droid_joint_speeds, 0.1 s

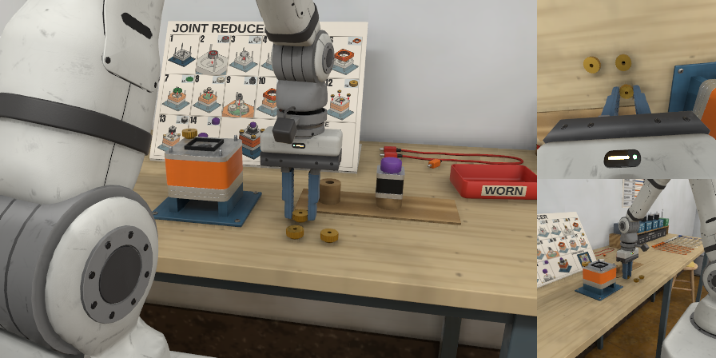R joints 15 20 123 0 37 -14, 470 -108 21, -1 0 -100, 0 100 0, 23. Torso joints 405. Base. Camera -222 -220 334, 91 21 -35, 22 -97 -1

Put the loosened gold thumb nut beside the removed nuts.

[-0.01, 0.01, -0.01, 0.00, -0.01, 0.01, 0.84, 0.000, 0.000, 0.000, 0.00]
